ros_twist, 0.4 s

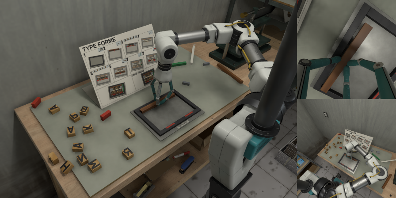R 474 -102 44, 0 2 -100, -100 0 0, 13, tips 0 -22 199, 4 5 198, -8 5 197. Base. Camera -117 553 854, 53 -52 -67, -66 -75 5

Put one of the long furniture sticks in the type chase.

twist: {linear: {x: -0.001, y: -0.001, z: -0.021}, angular: {x: 0.01, y: 0.01, z: 0.01}}
gripper: {position: 0.000}
thumb: {thumb_x: 0.000, thumb_y: 0.000, thumb_z: 0.000}
index: {index_x: 0.000, index_y: 0.000, index_z: 0.000}
middle: {middle_x: 0.000, middle_y: 0.000, middle_z: 0.000}
cmd_vel: {linear: {x: 0.000, y: 0.000}, angular: {z: 0.000}}
